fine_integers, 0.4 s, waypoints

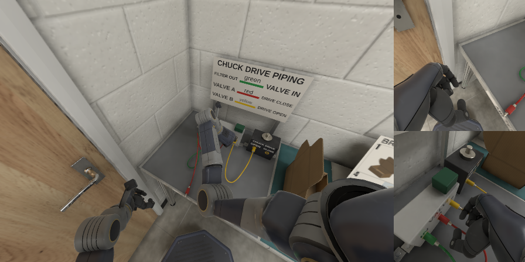R 545 -257 78, 35 -7 -93, -51 -85 -12, 10, tips 18 29 106, 18 65 108, 7 44 73, -10 40 65, -22 39 58. L 316 130 93, 13 -57 -81, -75 -59 30, 15, tips 17 -26 106, 17 -68 107, 6 -43 74, -10 -40 66, -22 -39 59. Base. Camera 109 -15 675, 65 -14 -74, -20 -98 0
54481,-25734,7765,-29441,8441,-5608,1034,1769,2903,10640,1762,6502,10806,650,4372,7292,-957,3967,6459,-2152,3924,5816,31585,12960,9273,23798,-10193,4904,1500,1676,-2579,10645,1733,-6834,10737,637,-4323,7391,-979,-4046,6576,-2173,-3915,5910,0,0,0

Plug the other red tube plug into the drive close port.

51591,-22353,8310,-29982,1672,-5411,1034,1796,2844,10597,1777,6451,10821,649,4320,7377,-962,3987,6556,-2129,3883,5854,31602,12938,9269,23798,-10189,4907,1543,1635,-2604,10662,1735,-6830,10741,638,-4323,7401,-981,-4054,6532,-2157,-3915,5913,14,-8,-2
